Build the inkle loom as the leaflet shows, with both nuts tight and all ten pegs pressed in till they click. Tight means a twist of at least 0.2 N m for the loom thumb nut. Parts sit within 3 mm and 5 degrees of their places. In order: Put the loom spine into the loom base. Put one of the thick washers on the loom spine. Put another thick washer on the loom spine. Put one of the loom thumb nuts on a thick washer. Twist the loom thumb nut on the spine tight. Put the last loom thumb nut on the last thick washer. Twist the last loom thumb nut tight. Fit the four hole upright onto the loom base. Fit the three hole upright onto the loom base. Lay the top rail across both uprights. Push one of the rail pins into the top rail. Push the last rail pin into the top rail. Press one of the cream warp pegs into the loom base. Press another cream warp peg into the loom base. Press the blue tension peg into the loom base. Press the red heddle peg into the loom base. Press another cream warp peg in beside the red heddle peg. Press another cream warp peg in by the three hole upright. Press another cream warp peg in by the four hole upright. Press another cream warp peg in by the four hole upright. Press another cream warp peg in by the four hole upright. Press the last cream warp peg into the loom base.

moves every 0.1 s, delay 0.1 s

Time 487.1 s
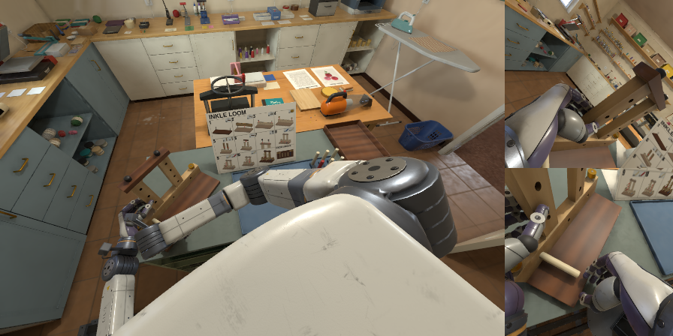C555 R427671289460590480539536584026t515527624i523569626m504567625r488568621l472569609e507614314 L401652316548508588588501452016t517469624i520439626m505438625r487438621l474443609e435632192

R552493531504494492500i498498499e537492533
R554493535504493491500e541489533 Lt500471488r501503499
R554493534504492491500e541486531
R555493534504492490500i499500500e543483530
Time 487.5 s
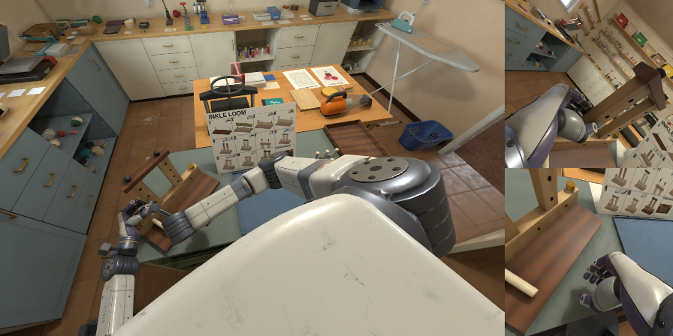C555 R445668299470594482536529589025t515527624i522567625m504567625r488568621l472569609e520611326 L401652316548508588588501452016t517469624i520439626m505438625r487438621l474443609e435632192

R555493533504493490500e543482526
R555493534504493490500e544479524
R554493532504493491500e545478521
R555493532504493491500e546476518
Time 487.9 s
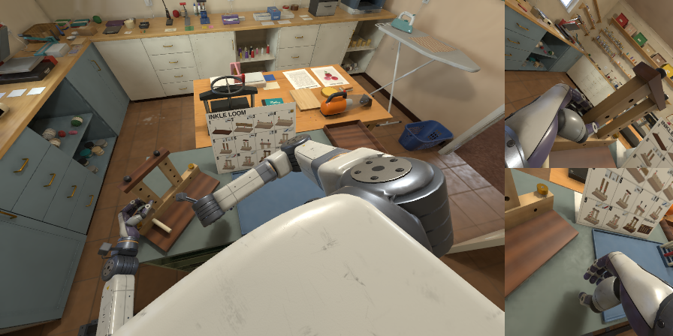C555 R470665314485598486529518594025t515527624i521567625m504567625r488568621l472569609e538604337 L401652316548508588588501452016t517469624i520439626m505438625r488438621l474443609e435632192

R555493531504493491500e547474515
R555492531504493490500e547472511
R556491529505491489500e545470508 Lt499471488i500520492
R556490527506489486500e540470505
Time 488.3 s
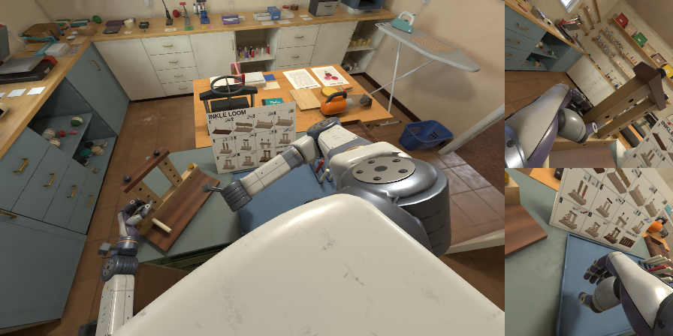C555 R494662326499600491521509597025t515527624i521567625m504567625r488568621l472569609e557593344 L401652316548508588588501452016t517469624i520439626m505438625r488438621l474443609e435632192

R555492523508486482500e533475502
R555494520510482477500e526480500
R555496516512480475500e522485498
R555497516513479474500e521486497
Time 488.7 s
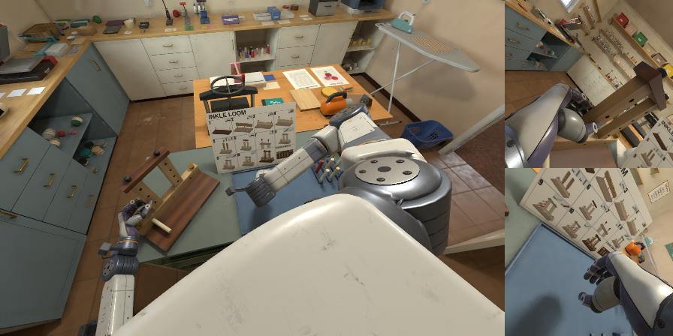C555 R517658336525597506499494600025t515527624i521567625m504567625r488568621l472569609e572583345 L401652316548508588588501452016t517470624i522439626m505438625r488438621l474443609e435632192

R555498515513479474500e521487496
R554499517512479474500 Lt498470487m499507497l500502499
R555500517512479474500e528490488
R556502516513479473500e535494481
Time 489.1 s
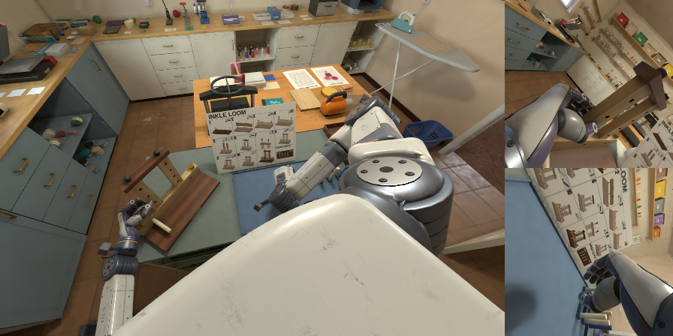C555 R541656343551579534466483592025t515527624i521567625m504567625r488568621l472569609e581577343 L401652316548508588588501452016t517470624i522439626m504438625r488438621l474443609e434632191

R557502514513479474500e538494476
R557502515513479474500e537492475
R557501515512479474500e533488477 Lt497471488m501507498
R557501514512478474500e527487480
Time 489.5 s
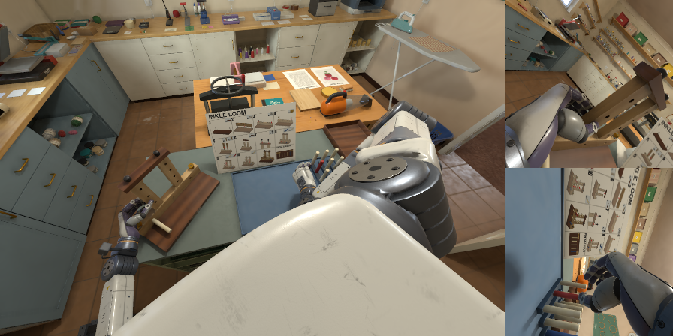C555 R564656350561549562435486575025t515527624i521567625m504567625r488568621l472569609e595574335 L401652316548508588588501452016t517470624i522439626m503438625r488438621l474443609e434632192

R551500512511480477500e519489485
R540500511509485482500
R525499508505491489500
R511499504502496495500 Ll501501499
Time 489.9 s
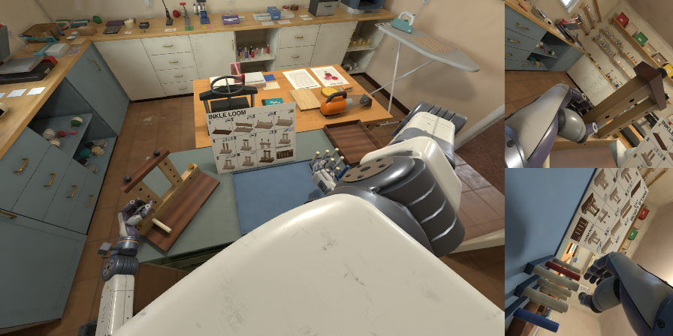C555 R582655355555524580418497557025t515527624i521567625m504567625r488568621l472569609e603570329 L401652316548508588588501452016t517470624i523439626m504438625r488438621l474443609e434632192

R502500501
hold
Lt496471488l500499500
R499501502
R499505502
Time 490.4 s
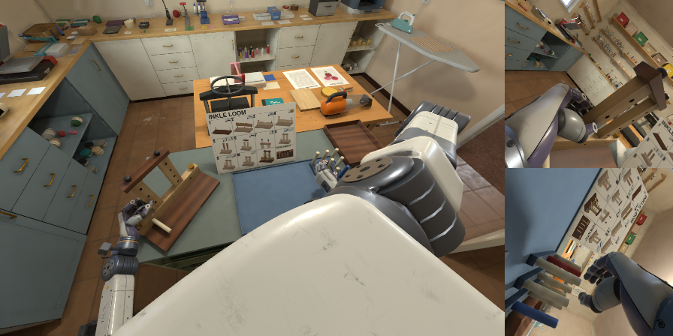C555 R585655356553520583416500554025t515527624i521567625m504567625r488568621l472569609e604569328 L401652316548508588588501452016t517470624i523439626m504438625r488438621l475443608e434632191

R499510502 Ll498499500
R499515501
R499518501
R499516501
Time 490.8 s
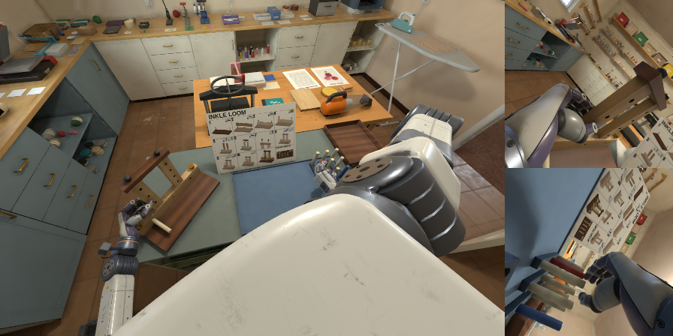C555 R585657356553520583416500554025t515527624i521567625m504567625r488568621l472569609e602572329 L401652316548508588588501452016t517470624i523439626m504438625r488438621l474441608e434632191

R499512501e499510497
hold
R499503500
hold
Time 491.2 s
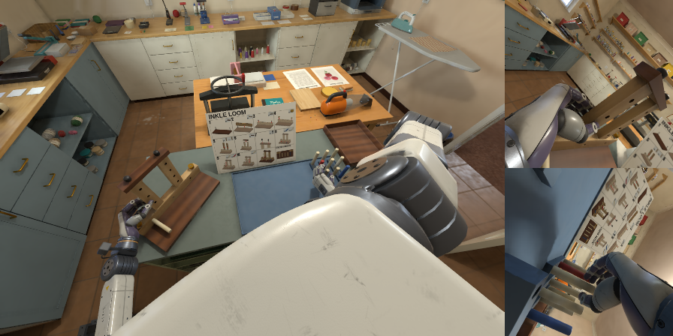C555 R585663356553520583416500554025t515527624i521567625m504567625r488568621l472569609e601576328 L401652316548508588588501452016t517470624i523439626m504438625r488438621l473441608e434631191

hold
Rt500510500i500490500m500495500r500490500l500495500
hold
Rt500504500i500495500m500495500r500495500l500495500
Ri500499500m500495500r500497500l500494500
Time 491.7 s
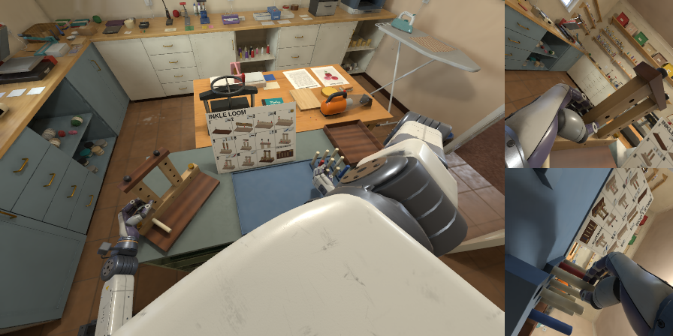C555 R584663356553520583416500554013t515533625i521561626m504563625r488559621l472565609e601576328 L401652316548508587588501452016t517470624i523439626m504438625r488438621l473441608e434631191

Rt500501499i500498499m500498500r500498500l500494500
Rt501513497i500492498m500498499r500495500l500494500
Rt502524492i499487496m500497498 Lt495471488i497521491
Rt503528489i499485494m500494497
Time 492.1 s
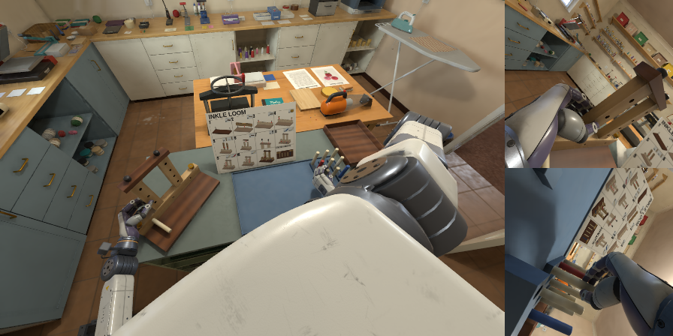C555 R584663356553520583416500554011t515534624i521560626m504561625r487556622l472558609e601576328 L401652316548508587588501452016t517470624i522439626m504438625r488438621l473441608e434631191

Rt503524490
R500500501t502520493i499485495r500499500l500499500
R500497501t502518493
R499493501t502517494i499486495 L500509500
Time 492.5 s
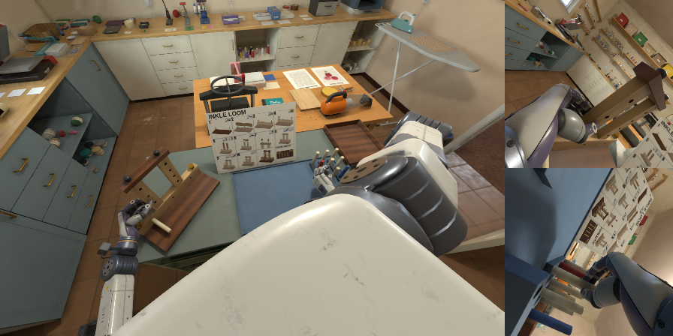C555 R585663356553520583416500554010t515536624i521561626m504561625r488554621l472557609e601576328 L401651316548508588588501452016t516470624i519439626m504438625r488438621l473441608e434632191

R499488501t502515495i500488496m501494498
R498485502t502514495
R494481501499502501500t501513496i500489497m500495498
R486480499498504503500
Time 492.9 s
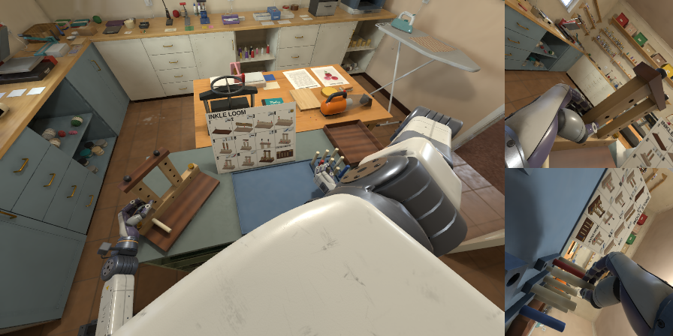C555 R584658356553520583416500554010t515535624i521560626m505561626r488554621l472556609e603572328 L401652316548508588588501452016t516469624i519439626m504438625r488438621l473441608e434632192

R467488494494510509500t501512496m500496498
R449497489490516515500i499490496
R437503487487520519500t502511497i499491497
R434505487487521520500i499492497
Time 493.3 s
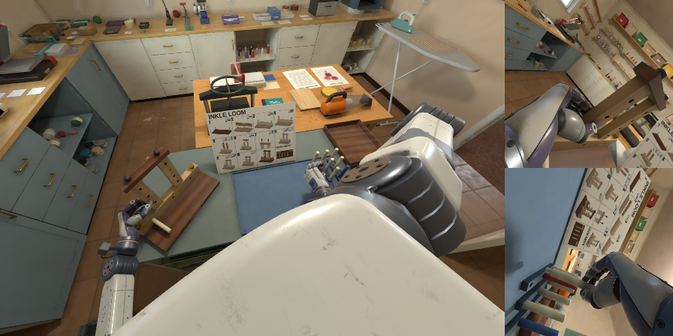C555 R570654352561536570426494567011t515534624i521559626m504561625r488554621l472556609e603570329 L401652316548508588588501452016t516470624i519439626m504438625r488438621l473441608e434632192

R434507487487521520500t502512496e468532514
R432508487487521520500t502513496i500491497m500497499e462534514
R433508487486521519500e461533512
R435508486486521519500e461533507
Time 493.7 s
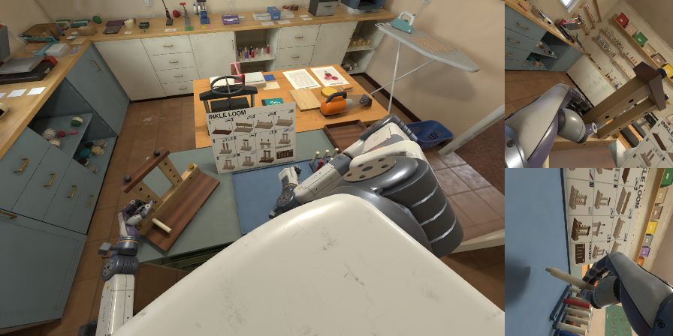C555 R544658345564565542452491587011t515534624i521559626m504561625r488554621l472556609e591583334 L401652316548508588588501452016t516470624i519439626m504438625r488438621l473441608e434632192

R436508487486522520500e462531504
R437509488487522520500e463528501 Lt494471488
R438510488487522520500e464527498
R439509488487521520500e467525496
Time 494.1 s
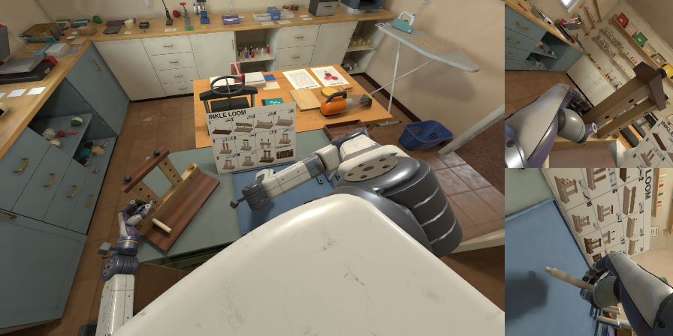C555 R518662338551586510482500598011t515534624i522559626m504561625r488554621l472556609e575596336 L401652316548508588588501452016t516470624i519439626m504438625r488438621l473441608e434632192

R439508487486521520500e468524493
R439508486486521520500e468524490
R438509485487521520500e469523488
R439509486487521521500
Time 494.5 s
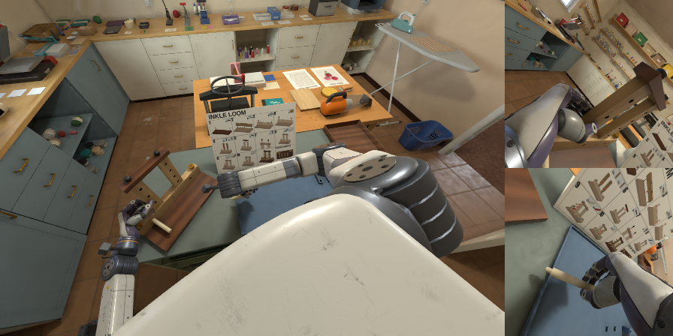C555 R493666331524595481509518598011t515534624i522559626m504561625r488554621l472556609e562606333 L401652316548508588588501452016t516470624i519439626m504438625r488438621l473441608e434632192

R440509486487521521500
R440509486487521520500
R438510486487522520500
R438511486487522520500e473518479
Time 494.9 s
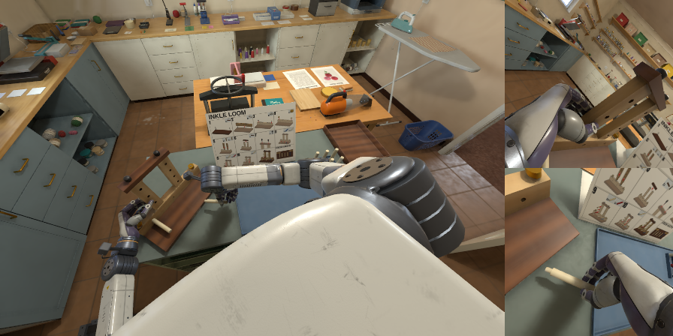C555 R467669324488592461529540587011t515534624i522559626m504561625r488554621l472556609e550615326 L401652316548508588588501452016t515470624i519439626m504438625r488438621l473441608e434632192

R440512486487521520500e475516479
R445510488489518518500
R456507496492513513500
R467504504496507507500
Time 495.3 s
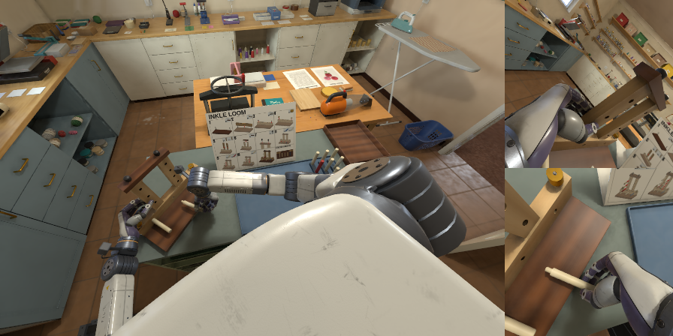C555 R443672318455577454537563569011t515534624i522559626m504561625r488554621l472556609e539621317 L401652316548508588588501452016t515470624i519439626m504438625r488438621l473441608e434632192

R478502509
R486501508
R493501505
hold
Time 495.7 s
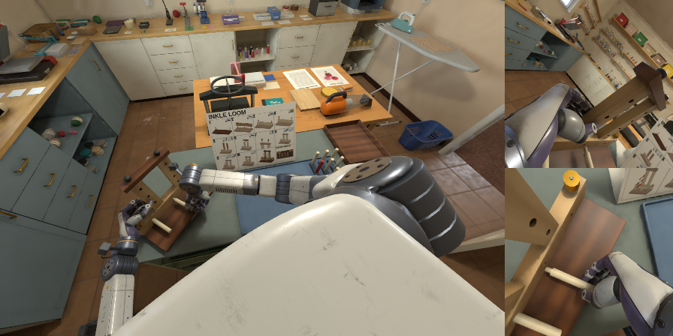C555 R435673320450574455537565566011t515534624i522559626m504561625r488554621l472556609e532622315 L401652316548508588588501452016t515470624i519439626m504438625r488438621l473441608e434632192

hold
hold
R500503503500502500500
R501505503499503499500
R501504503499503499500
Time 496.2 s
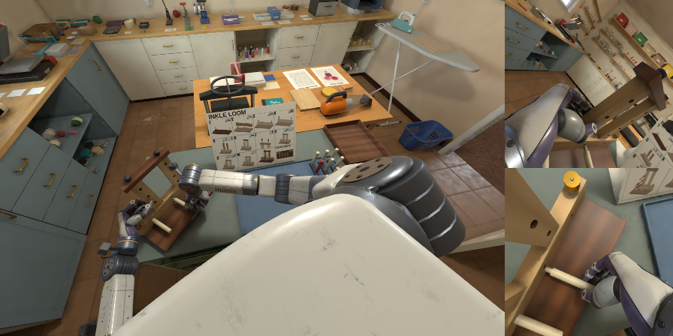C555 R434673320450574455538565566011t515534624i522559626m504561625r488554621l472556609e531622315 L401652316548508588588501452016t515470624i519439626m504438625r488438621l473441608e434632192

hold
R499501501
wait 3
R498501501
hold
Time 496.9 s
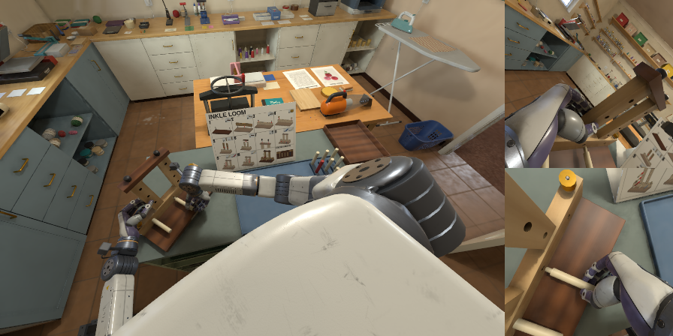C555 R435674320449574456540565564011t515534624i522559626m504561625r488554621l472556609e531622315 L401652316548508588588501452016t515470624i519439626m504438625r488438621l473441608e434632192

R497501502
hold
R497501503
R496501503t503512496i499490496
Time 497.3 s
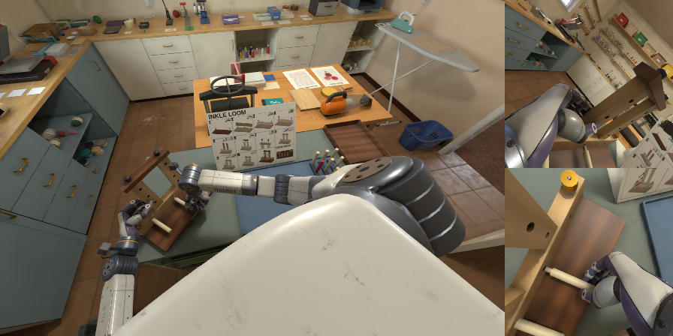C555 R434674321449574456540565564011t515534624i522559626m504561625r488554621l472556609e531622315 L401652316548508588588501452016t515470624i519439626m504438625r488438621l473441608e434632192

R495501503
R496501503
R497500503t503514496
Rt503516495i499489496m500496498
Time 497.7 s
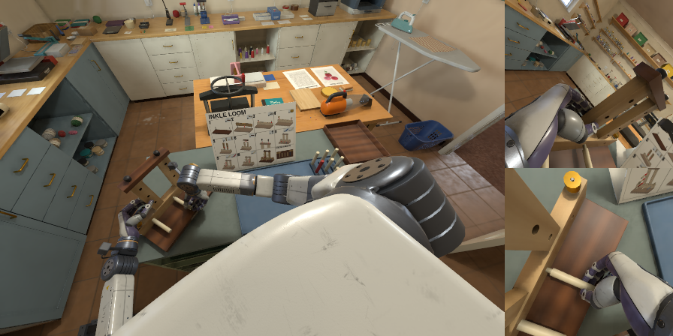C555 R433674321450574456540565564011t515534624i521559625m504561625r488554621l472556609e529622315 L401652316548508588588501452016t515470624i519439626m504438625r488438621l473441608e434632192

hold
hold
R497501502t504516495
R495501503
R494501503
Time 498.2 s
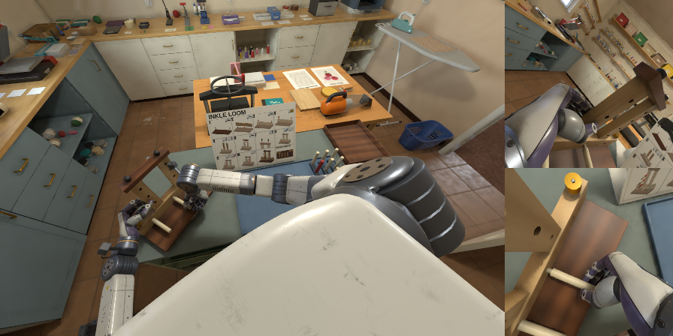C555 R432674322450574456540565564011t515534624i521559625m504561625r488554621l472556609e529622315 L401652316548508588588501452016t515470624i519439626m504438625r488438621l473441608e434632192

R494501503
R495501503
hold
hold
hold
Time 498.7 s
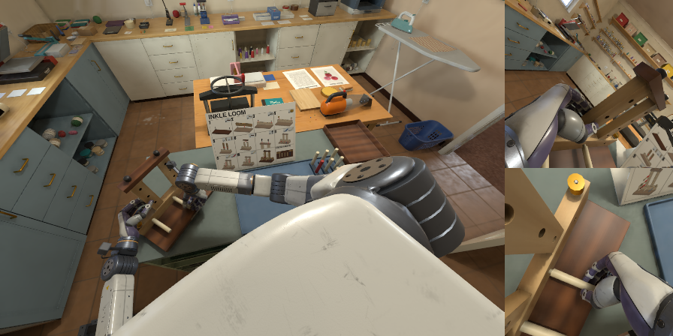C555 R431674322450574456540565564011t514534624i521559626m504561625r488554621l472556609e527621315 L401652316548508588588501452016t515470624i519439626m504438625r488438621l473441608e434632192

Rt502508498i500494498m500498499
Rt501500500i500499500m500499500
Rt500498500i500502500m500502500r500502500l500502500 Lt494471488r499503499
Rt500496500i500504500m500504500r500504500l500505500
Rt501493500i500507500m500507500r499514501l500511500
R498501501t501494500i500507499m500506500r500514501
Rt501497500i500506499r500512500l500508500
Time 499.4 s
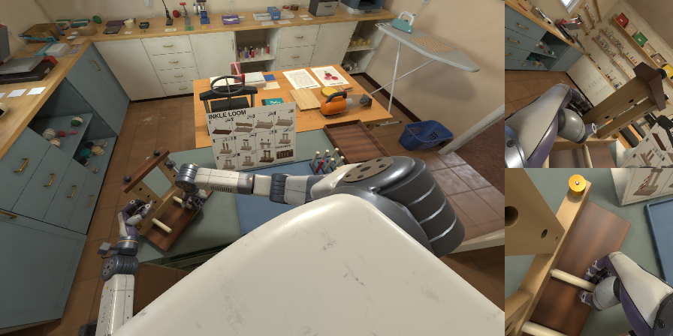C555 R431674322449574456540565564022t514528625i521565626m504567625r487562622l472564609e527621315 L401652316548508588588501452016t515470624i519439626m504438625r487438621l473441608e434632192

Ri500501500m500503500r501506499l501504500
R502502499r500500499
R508502496r500498500
R515502493i500499500
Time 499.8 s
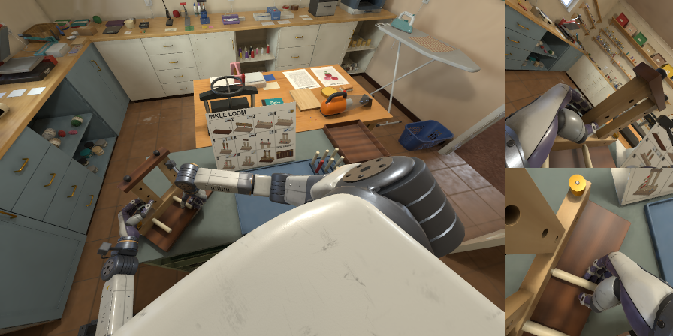C555 R431674322449574456540565564026t515527624i521568626m504568625r487569621l473569609e528621315 L401652316548508588588501452016t515470624i519439626m504438625r487438621l473441608e434632192

R519502491m500503501e520503500
R517500490
R510497489
R503495490m500501501
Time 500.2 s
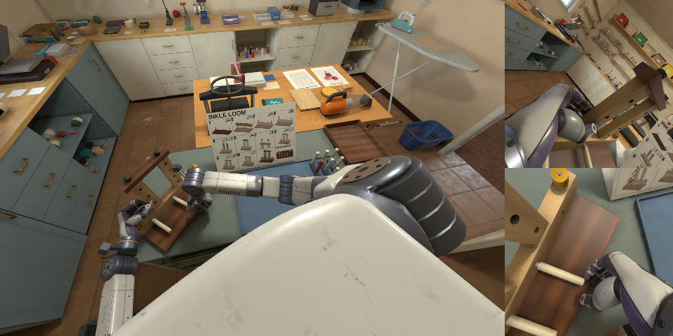C555 R438673318449574456540565564027t515527624i521567625m504570625r487568622l473569609e534623315 L401652316548508588588501452016t514470624i519439626m504438625r487438621l473441608e434632192

R497495491m500497500
R495496494m500496500
hold
hold
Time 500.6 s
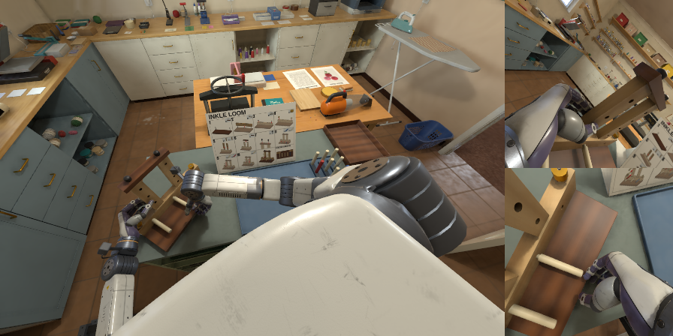C555 R438671315449574456540565564025t515527624i521567625m504568626r487568622l473569609e535623313 L401652316548508588588501452016t514470624i519439626m504438625r487438621l473441608e434632192

hold
R498502503
R497502504
R494501504 L500510499
R493499504 L501510499
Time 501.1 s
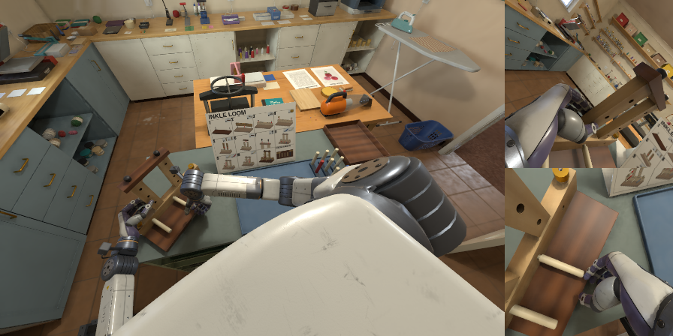C555 R438671315449574456540565564025t515527624i521567625m504567626r487568622l473569609e534623314 L401652316548508588588501452016t514470624i519439626m504438625r487438621l473441608e434632192

R491498504
R490497505 L502510499t504470487i501519493m500508496r501503499
R489497505i501499500 L503510499
R489496506 L503510499
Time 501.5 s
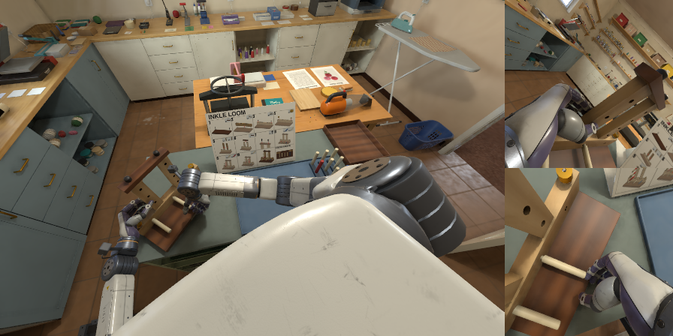C555 R436671316450574455541565564025t515527624i520568625m504567626r487568622l473569609e531623314 L401652316548508588588501452016t514470624i519439626m504438625r487438621l473441608e434632192

hold
Ri502498500
Ri503498500
hold
